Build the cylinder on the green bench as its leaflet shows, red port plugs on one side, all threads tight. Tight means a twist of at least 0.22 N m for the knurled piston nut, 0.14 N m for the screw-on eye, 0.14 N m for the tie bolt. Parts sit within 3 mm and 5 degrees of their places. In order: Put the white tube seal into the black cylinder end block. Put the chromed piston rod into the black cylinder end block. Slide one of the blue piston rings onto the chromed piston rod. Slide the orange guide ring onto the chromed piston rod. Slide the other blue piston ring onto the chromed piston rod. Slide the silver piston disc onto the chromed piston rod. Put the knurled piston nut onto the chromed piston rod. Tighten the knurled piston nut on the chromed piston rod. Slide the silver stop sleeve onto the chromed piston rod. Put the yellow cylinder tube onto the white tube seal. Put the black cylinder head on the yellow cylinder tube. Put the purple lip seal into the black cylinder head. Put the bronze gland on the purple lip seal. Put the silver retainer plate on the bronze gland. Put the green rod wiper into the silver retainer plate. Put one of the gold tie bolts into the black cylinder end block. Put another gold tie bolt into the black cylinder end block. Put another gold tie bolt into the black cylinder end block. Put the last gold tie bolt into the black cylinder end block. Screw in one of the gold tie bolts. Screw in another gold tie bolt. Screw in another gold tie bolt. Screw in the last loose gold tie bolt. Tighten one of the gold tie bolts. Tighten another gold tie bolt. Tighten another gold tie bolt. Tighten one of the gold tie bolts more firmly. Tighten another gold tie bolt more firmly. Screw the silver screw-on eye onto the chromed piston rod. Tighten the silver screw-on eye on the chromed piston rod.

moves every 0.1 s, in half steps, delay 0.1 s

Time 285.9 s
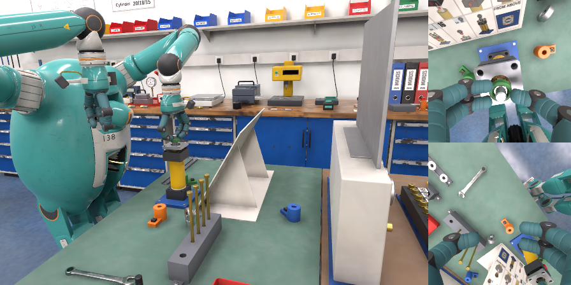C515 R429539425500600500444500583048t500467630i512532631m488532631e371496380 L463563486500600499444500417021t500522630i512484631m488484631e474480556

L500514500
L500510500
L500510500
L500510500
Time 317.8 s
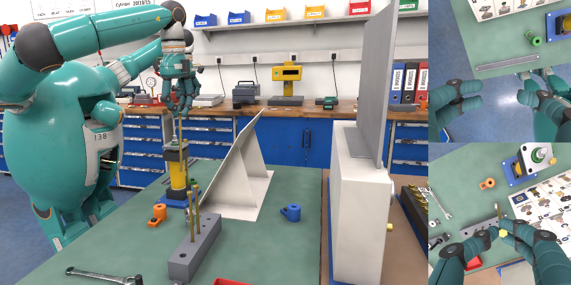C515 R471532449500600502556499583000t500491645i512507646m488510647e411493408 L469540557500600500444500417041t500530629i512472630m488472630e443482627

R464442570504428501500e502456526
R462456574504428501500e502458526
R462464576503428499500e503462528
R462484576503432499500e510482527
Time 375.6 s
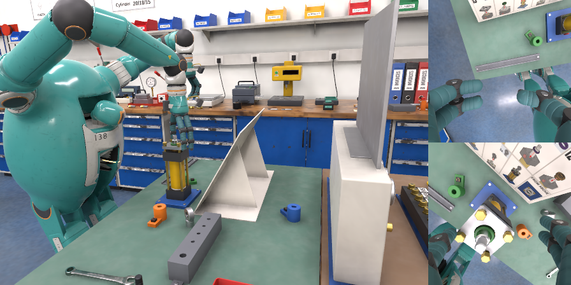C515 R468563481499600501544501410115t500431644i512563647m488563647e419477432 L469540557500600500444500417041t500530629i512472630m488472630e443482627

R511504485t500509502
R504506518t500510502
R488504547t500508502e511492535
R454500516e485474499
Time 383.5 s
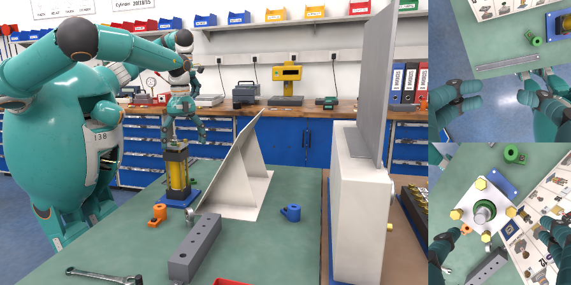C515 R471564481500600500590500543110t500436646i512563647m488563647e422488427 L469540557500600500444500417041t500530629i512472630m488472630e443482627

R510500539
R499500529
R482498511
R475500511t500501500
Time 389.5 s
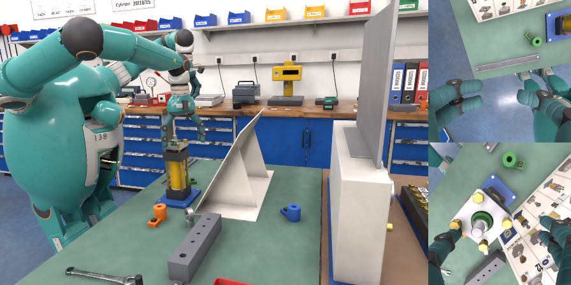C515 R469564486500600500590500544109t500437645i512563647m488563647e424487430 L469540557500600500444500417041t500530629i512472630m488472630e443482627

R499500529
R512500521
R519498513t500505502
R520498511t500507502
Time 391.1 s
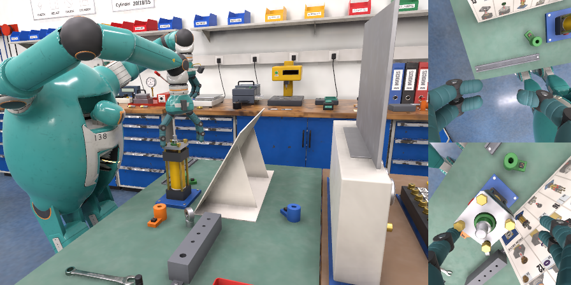C515 R468563486500600500590500544111t500435645i512563647m488563647e423487429 L469540557500600500444500417041t500530629i512472630m488472630e443482627

R504500527
R515500518
R520500511t500504501e508498520
R520500509t500506501
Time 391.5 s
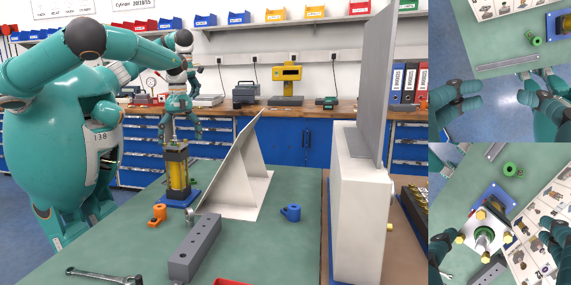C515 R468563491499600500590501543115t500432644i512563647m488563647e425488432 L469540557500600500444500417041t500530629i512472630m488472630e443482627

R514500509t500508502
R481500500t500508502
R452500486t500504501
R484498452t500499500
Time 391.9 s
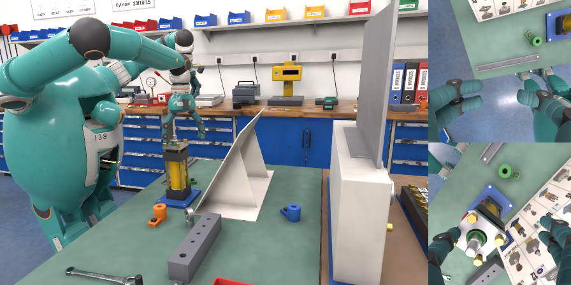C515 R468564493499600500590501543109t500438646i512563647m488563647e425487434 L469540557500600500444500417041t500530629i512472630m488472630e443482627

R534498431
R541502467t500497499
R522502516
R497502527
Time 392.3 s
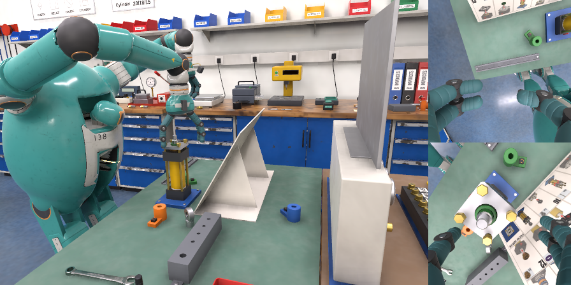C515 R470563483500600501590500543109t500437646i512563647m488563647e423488428 L469540557500600500444500417041t500530629i512472630m488472630e443482627

R481500513e496488505
R475500511
R476500519t500499500
R489500526
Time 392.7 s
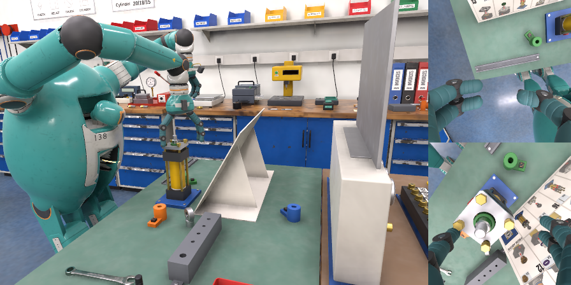C515 R468563486500600500590500544111t500435645i512563647m488563647e423487430 L469540557500600500444500417041t500530629i512472630m488472630e443482627

R502500526
R513500517t500503501
R520500511t500504501
R521500512
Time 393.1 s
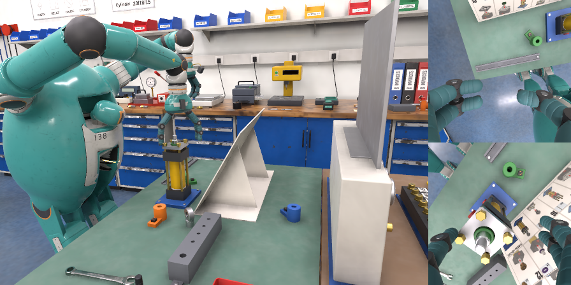C515 R467564491499600500590500543113t500433645i512563647m488563647e425487433 L469540557500600500444500417041t500530629i512472630m488472630e443482627

R513500511t500507502
R477504500t500506502
R448504484t500502501
R483500450
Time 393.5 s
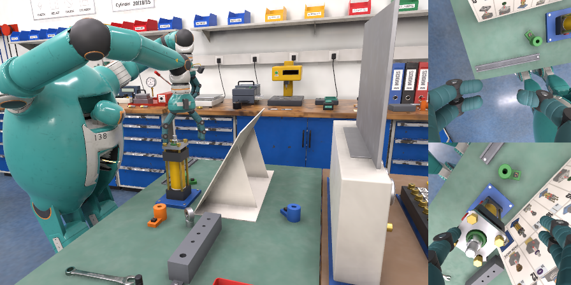C515 R468564493499600500590501543109t500438646i512563647m488563647e425487434 L469540557500600500444500417041t500530629i512472630m488472630e443482627

R534496425t500498499e484504461
R538500443
hold
hold
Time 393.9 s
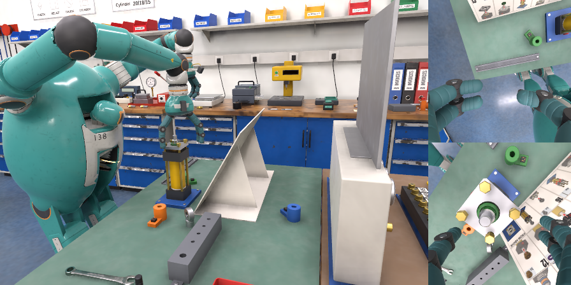C515 R469563482500600500590500543109t500437646i512563647m488563647e422487426 L468540557500600500444500417041t500530629i512472630m488472630e443482627

hold
hold
hold
R506500519
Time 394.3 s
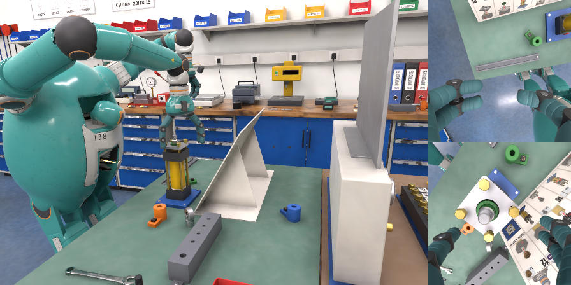C515 R470564481500600500590500543110t500436646i512563647m488563647e422487426 L468540557500600500444500417041t500530629i512472630m488472630e443482627

R509500537
R498500531
R483500511
R477500511
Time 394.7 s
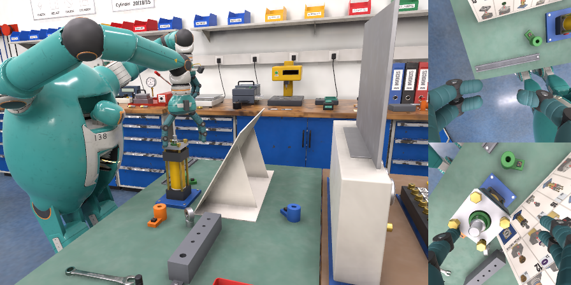C515 R471564486500600500590500544110t500436645i512563647m488563647e424488430 L469540557500600500444500417041t500530629i512472630m488472630e443482627

R478500520
R492500525
R504500525
R513500517
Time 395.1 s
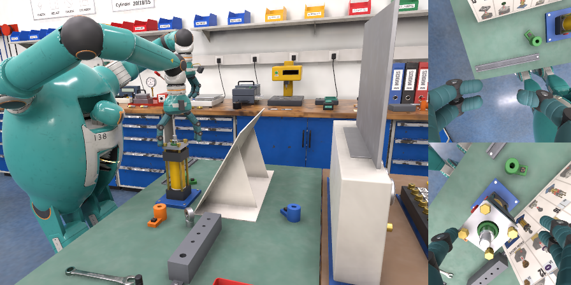C515 R467564489500600500590500544113t500433645i512563647m488563647e424487430 L468540557500600500444500417041t500530629i512472630m488472630e443482627

R519500513t500505501
R521500512
R514500509t500508502
R479498499e491484495
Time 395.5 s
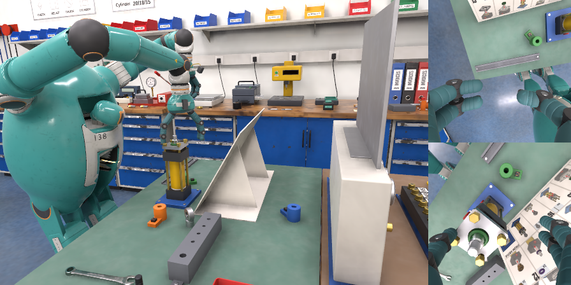C515 R470564493499600500590500543113t500433645i512563647m488563647e426488434 L468540557500600500444500417041t500530629i512472630m488472630e443482627

R452498486
R488500454
R538502431t500498500
R546504465
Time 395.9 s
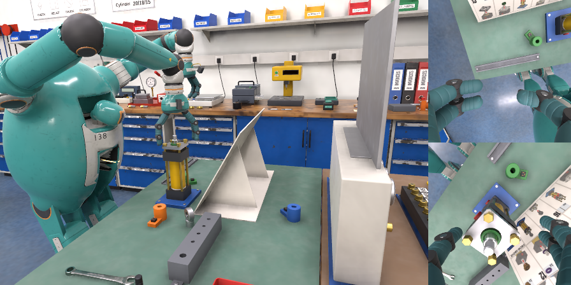C515 R466563489500600500590500543108t500439646i512563647m488563647e423486430 L468540557500600500444500417041t500530629i512472630m488472630e443482627

R525504515t500499500
R497500527
R479496512
R475498511
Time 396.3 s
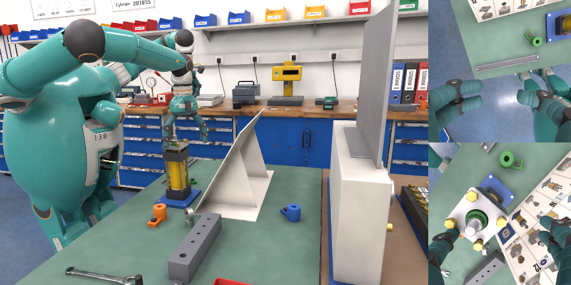C515 R472564486499600500590500543111t500435646i512563647m488563647e424488430 L469540557500600500444500417041t500530629i512472630m488472630e443482627

R476500519t500498499
R485500531t500497499
R499500534e507492523
R512500525t500504501e509496524
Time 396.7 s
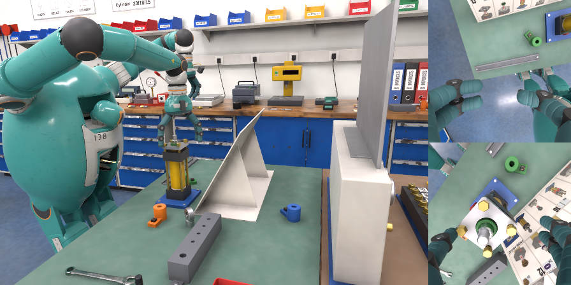C515 R467564488499600500590500544114t500432645i512563647m488563647e424488430 L469540557500600500444500417041t500530629i512472630m488472630e443482627

R521500513t500506501
R520502509t500507501
R512500508
R476500502t500505501
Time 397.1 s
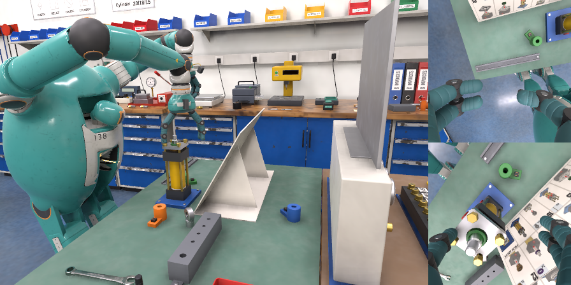C515 R470564493499600500590501543112t500434645i512563647m488563647e426488435 L469540557500600500444500417041t500530629i512472630m488472630e443482627

R444500496t500504501
R455500495t500502501
R484500499t500498500
hold
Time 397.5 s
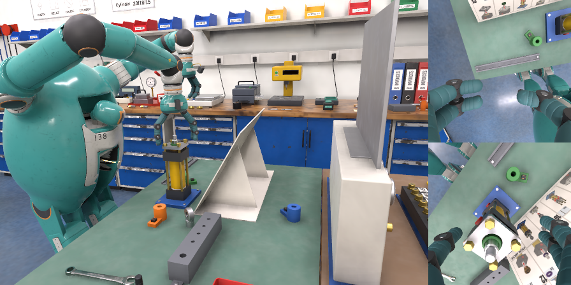C515 R463564492500600500590500543107t500439646i512563647m488563647e424486432 L468540557500600500444500417041t500530629i512472630m488472630e443482627

hold
hold
R498480499t500499500
R498460499
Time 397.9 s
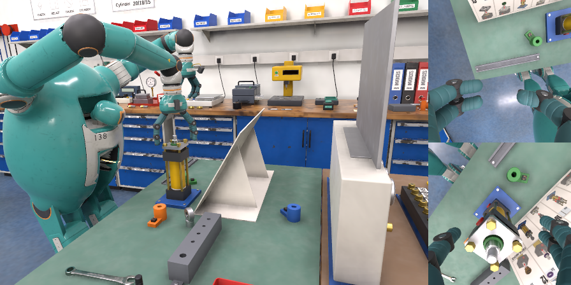C515 R463564493500600500590500543109t500437646i512563647m488563647e424486432 L469540557500600500444500417041t500530629i512472630m488472630e443482627

R500456500500496500500
R502464501500488500500e492480504
R503480499500476500500
R503492499500464500500
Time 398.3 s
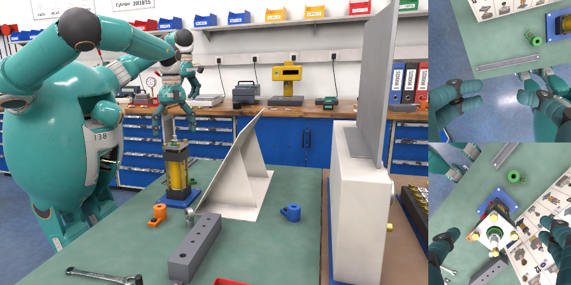C515 R463555493500600500588500547110t500436645i512563647m488563647e422482432 L469540557500600500444500417041t500530629i512472630m488472630e443482627

R504498499500450500500
R508498501498438499500
R508500503500434500500
R506500502500432500500e504512499
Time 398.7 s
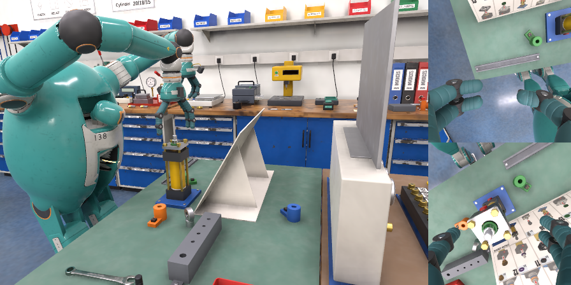C515 R463554492500600500570500571110t500436645i512563647m488563647e423484431 L469540557500600500444500417041t500530629i512472630m488472630e443482627

R506500500500432500500
R506500500500434500500
R506502500500434500500
R508500501500434500500e504508501
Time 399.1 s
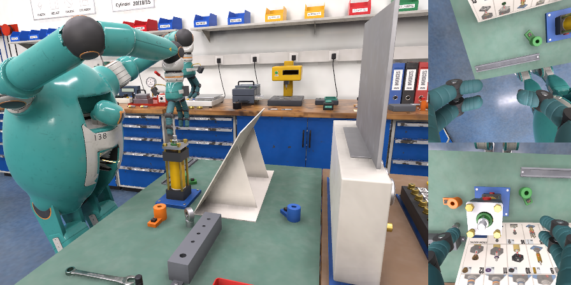C515 R465554493500600500519500598110t500436645i512563647m488563647e424488431 L469540557500600500444500417041t500530629i512472630m488472630e443482627

R508500503500434500500
R508504503501436498500
R506508500501452498500
R504512499500470500500
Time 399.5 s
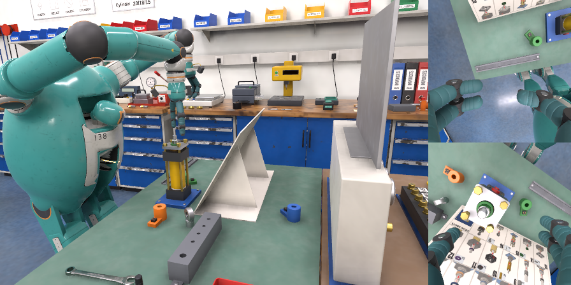C515 R467555493500600500470500595110t500436645i512563647m488563647e425491431 L469540557500600500444500417041t500530629i512472630m488472630e443482627

R502522501500486500500
R500532500
R500536500
R499532502
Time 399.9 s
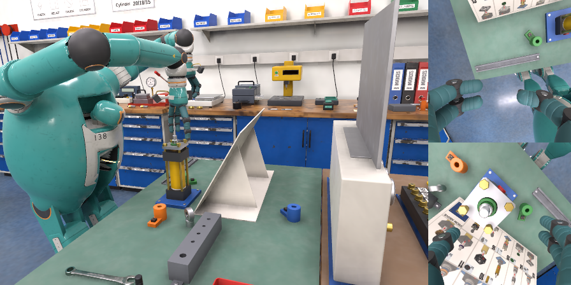C515 R467558493500600500457500590110t500436645i512563647m488563647e426494430 L469540557500600500444500417041t500530629i512472630m488472630e443482627

R498520499e501502503
Re499494502
R500498500500500500500
hold
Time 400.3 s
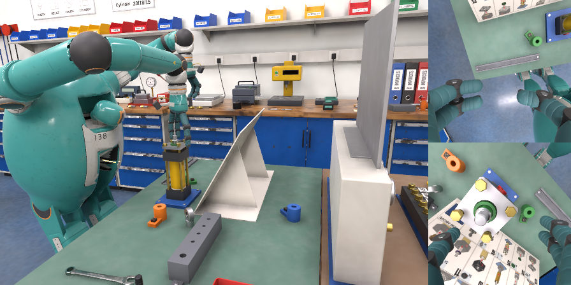C515 R467564493500600500457500590110t500436645i512563647m488563647e427495431 L469540557500600500444500417041t500530629i512472630m488472630e443482627

R497500501
R482500504
R468500506
R476500496
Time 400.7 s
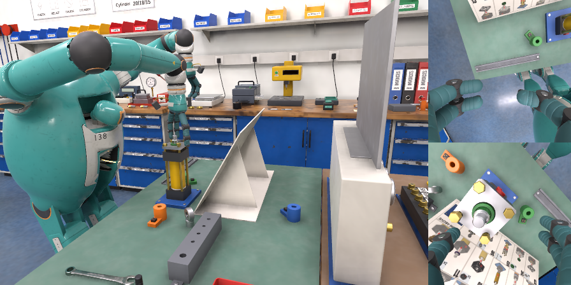C515 R465564493500600500457500590110t500436645i512563647m488563647e427495430 L469540557500600500444500417041t500530629i512472630m488472630e443482627

R491500484
R491502478
R482502479
R475502487
